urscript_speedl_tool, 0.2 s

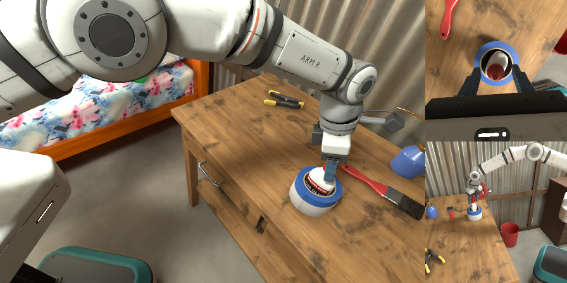R 290 411 322, 23 97 -10, -39 0 -92, 56. Camera 556, 2 72 69, 100 -3 0

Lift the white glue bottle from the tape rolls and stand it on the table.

speedl(in_tool([0.001, 0.000, 0.002, 0.00, 0.00, 0.00]), a=5)
rq_move(219)
